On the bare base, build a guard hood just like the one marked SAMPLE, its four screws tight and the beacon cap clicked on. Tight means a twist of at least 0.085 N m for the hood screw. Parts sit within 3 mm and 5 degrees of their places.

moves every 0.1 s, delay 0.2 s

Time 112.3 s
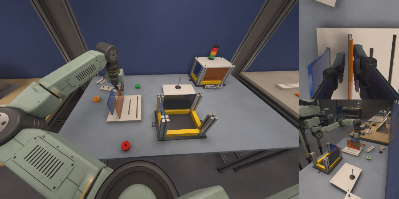C545 R454599369499599514600500506008e414557282

hold
hold
R500498500
R500489500
R501479499
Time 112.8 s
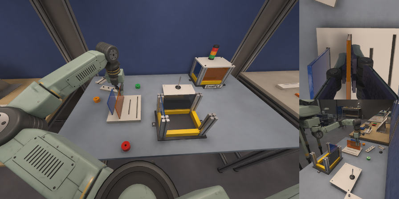C545 R454599369499599514600500506005e414557282

R501474499
R500474499
R500483499
hold
R500500500
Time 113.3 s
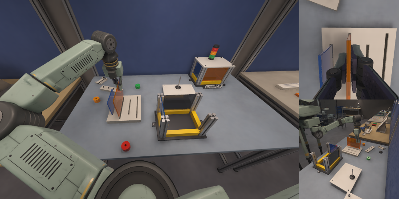C545 R454588369499599515600500506005e415552282

R500500500499500500500
R500500500
hold
hold
hold
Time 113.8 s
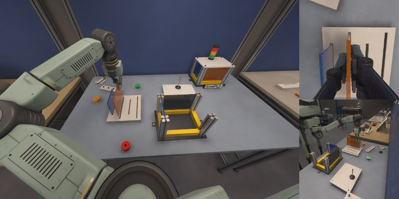C545 R454587369499599514600500506005e416551282

R515489491500507500500
R531478482500514500500
R541469476500518500500
R546466474499521500500
R549465473499522500500e510488510
R551466471499523500500
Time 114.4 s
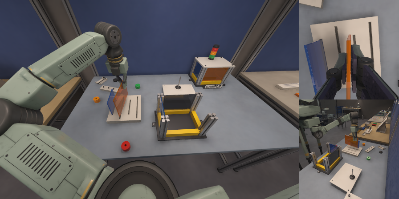C545 R465580362501599514599500489005e417548282

R549468472499522500500
R550468472499522500500
R551469471499523499500
R552473470499524499500
R553480469499525500500
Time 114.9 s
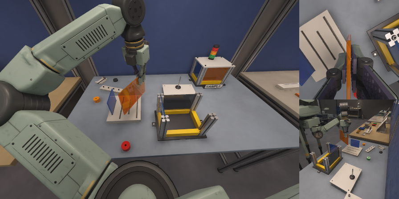C545 R491562348506599512587501451005e424540288

R554488470500525500500
R555495469500525499500
R555500469499525499500
R555502468499525500500
R556502467499525500500
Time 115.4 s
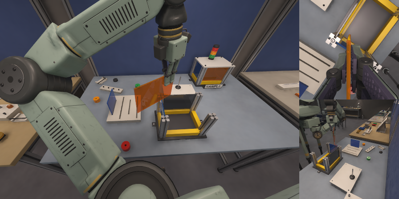C545 R520553332511599509557501418005e437533300

R556501468500524499500e543494527
R553502471500523499500e548505534
R539507479499517499500e538511529
R523512488499510500500e521509517
R509508495e508505507
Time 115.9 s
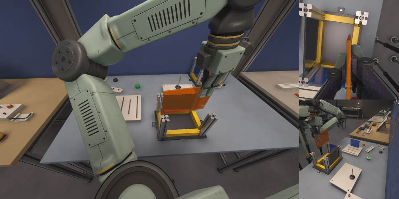C545 R549554315513599503515501401005e458531315

R502502498e502502502
Re499501500
R500500500500500500500
hold
R499501501501500499500
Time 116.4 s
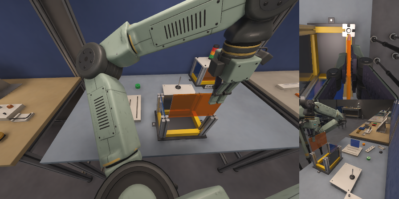C545 R555557311514599501506500400005e464533319

R498503502501500497500
R498504501
R499504500
R499504499
R498503500
R499504500500500502500
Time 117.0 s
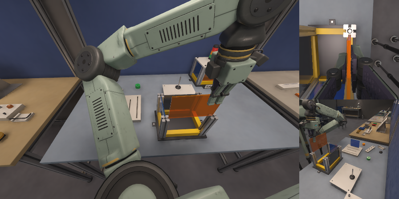C545 R554559312517599502506501400005e462535320

R502505500500500503500
hold
hold
R500500500
hold
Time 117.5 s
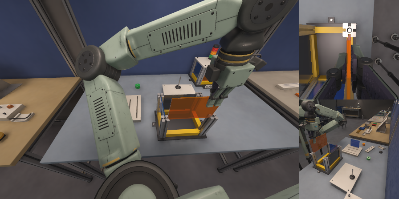C545 R554561312514599502506501400005e462535320

hold
hold
R501516500
R501532501
R501541501
R500542500
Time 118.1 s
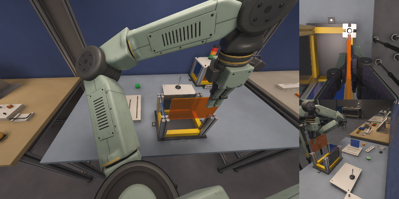C545 R555564312514599502506501400005e462536320

R500540499
R499535499
R499526500
R500519500500500501514
R500509500
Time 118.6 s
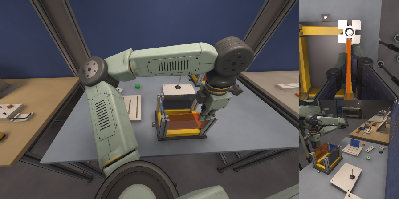C545 R555583312514599502506501400005e459544323

hold
hold
hold
hold
hold
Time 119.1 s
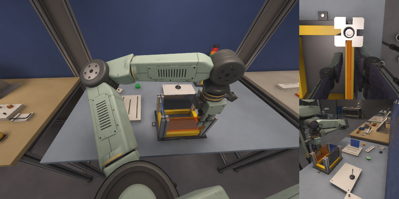C545 R555590312513599502506501400020e459546324

hold
R499483500
R496467501500498500508
R479465509500491500500
R461473518499484500500
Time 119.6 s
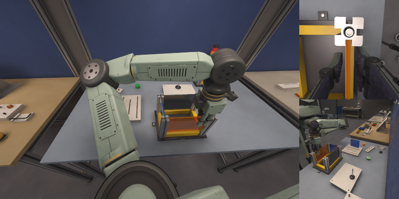C545 R555588312513599502506501400020e459545323

R450479523499480500500e457503475
R446482524500478500500e457504471
R444487524500477500500e458506468
R441491525500476501500e460507466
R441495526500477501500
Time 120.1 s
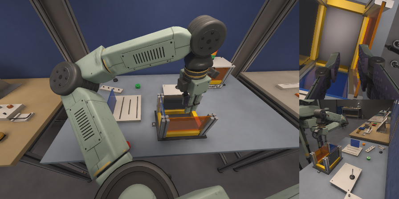C545 R535573320513599505533500406028e442543312

R440497527500476501500
R442499526500477501500e472493455
R442500526500477501500e476491455
R441501525500476501500
R442502525500476500500
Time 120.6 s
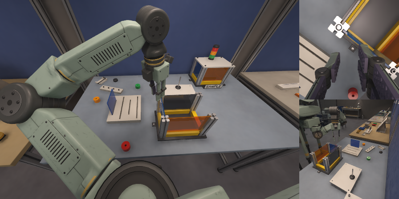C545 R504571334510599510569500428028e423546292

R441504525500477501500
R441505523500477501500
R444509522501477501500
R444513524501476501500
R445517525500477500500
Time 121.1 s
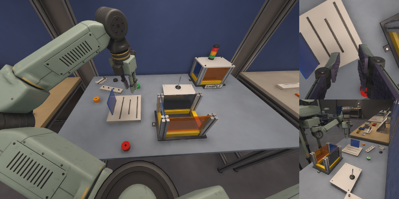C545 R473572347505599512593500463028e415547277

R447519525500478500500
R460522518501484501500
R476523510501490501500
R489516505501495501500
hold
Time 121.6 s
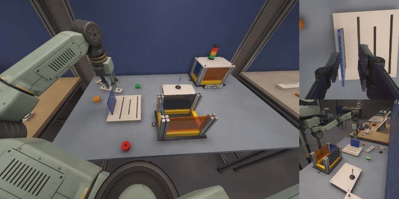C545 R446581359501599513600499501028e412551272

hold
hold
R500516501
R499532502
R498535502
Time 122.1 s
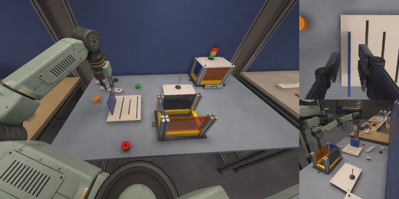C545 R443585360499599514600500506028e412552272

R499527501500499500500
R500515500
R501505500500500500500
hold
R500500500500500500472
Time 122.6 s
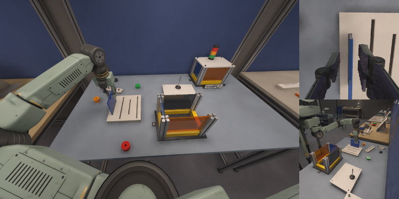C545 R443598361499599514600500506028e410559271

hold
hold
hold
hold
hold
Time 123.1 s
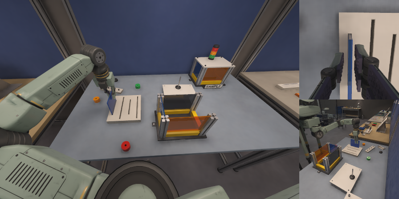C545 R443598361499599514600500506012e410559271

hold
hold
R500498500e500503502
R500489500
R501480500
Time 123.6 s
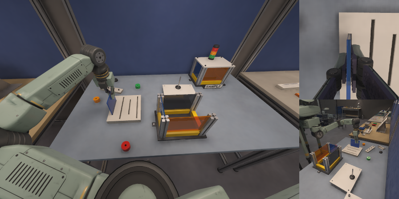C545 R443598361499599514600500506005e410559271

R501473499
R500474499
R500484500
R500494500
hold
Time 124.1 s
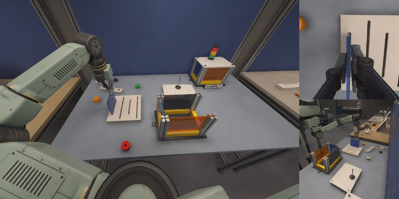C545 R443587360499599514600500506004e411555272

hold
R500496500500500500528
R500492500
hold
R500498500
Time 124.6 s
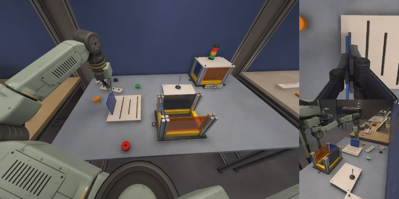C545 R443586360499599514600500506000e411554272

hold
hold
hold
hold
hold
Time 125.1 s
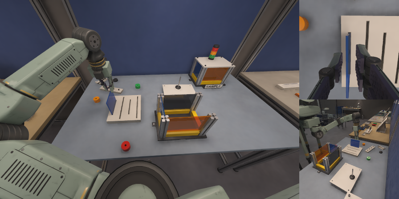C545 R443585360499599514600500506025e412553272

hold
R501515500
R501530499500499500500
R501534500
R501527500
R501516499
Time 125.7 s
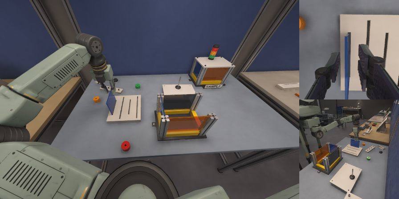C545 R443591360499599514600500507028e411556272

hold
hold
R500500500500500500472
hold
hold
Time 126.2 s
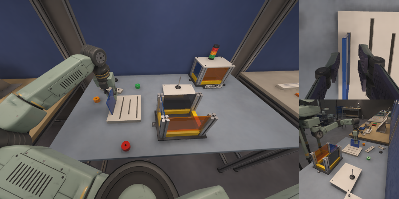C545 R444599360499599514600500507028e410559271

hold
hold
hold
hold
hold
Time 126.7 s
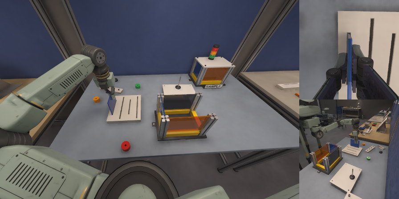C545 R444599360499599514600500507005e410559271

R500498500
R500489501
R500479501
R499474500
R499474499
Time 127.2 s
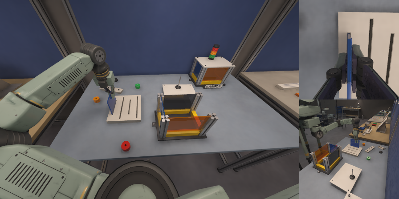C545 R444596360499599514600500507005e410558271

R499483500
hold
hold
hold
R516491496
R533482493
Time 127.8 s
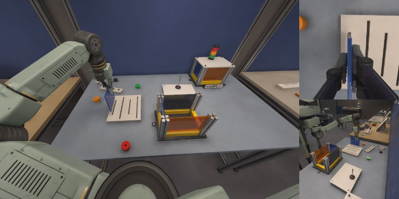C545 R443587360499599514600500507005e411553272

R544474491500500500500
R548471490
R551469490
R552468491e518478520
R554467491e521476522
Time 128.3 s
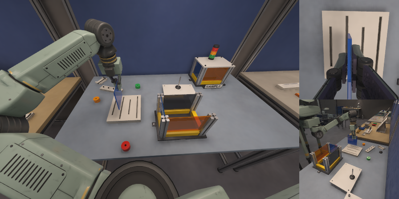C545 R460577357499599514600500507005e415546275

R554468491
R554469490
R554471489500501499500e527482524
R558476488e528489530
R560483488e531490530
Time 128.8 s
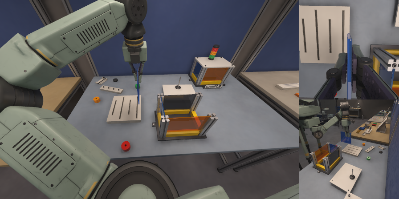C545 R488561352499599514600500507005e427532286

R560490489e533494533
R558496489500500499500e534497532
R559501488e537502534
R561503487e541500532
R563504487e546503532
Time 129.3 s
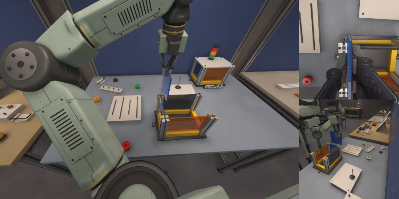C545 R520553346499599514600500506005e444527302

R561503487e548499525
R559504488e549502523
R553504489e545505520
R537508492
R522511496
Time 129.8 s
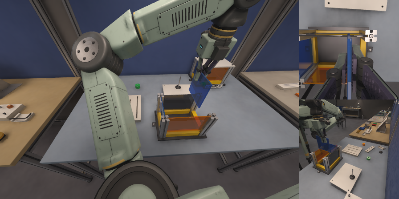C545 R552554339499599514600500506005e470527318

R509508499500501498500
hold
hold
hold
R500501497506499501500
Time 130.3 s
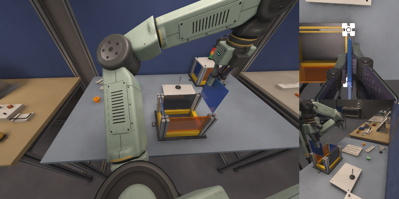C545 R564558336501599514600498506005e479529321

R501502495511499501500e500497498
R501503495509499501500e502504503
R500504498e503509506
R500504499e502506504
R500502498e501503502
